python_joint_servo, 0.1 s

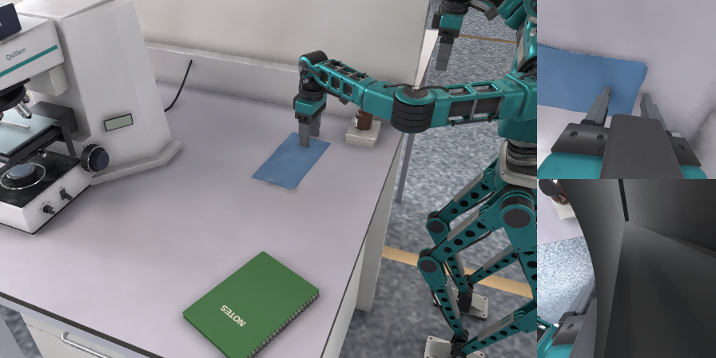R joints 117 5 -79 102 -60 96 -79, 278 55 209, 0 0 -100, 0 -100 0, 94. L joints 87 36 -86 66 86 -92 24, 572 260 17, 0 2 -100, -11 -99 -2, 54. Torso joints 166. Camera 241 1327 716, 31 -73 -60, -92 -39 -1
right.servo_j([2.048, 0.093, -1.383, 1.788, -1.054, 1.675, -1.373])
right.gripper.move(0.094)
left.servo_j([1.515, 0.624, -1.499, 1.156, 1.494, -1.600, 0.423])
left.gripper.move(0.054)
torso.move(0.166)

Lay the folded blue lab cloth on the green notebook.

right.servo_j([2.048, 0.093, -1.384, 1.788, -1.054, 1.675, -1.374])
left.servo_j([1.508, 0.624, -1.499, 1.155, 1.490, -1.592, 0.422])
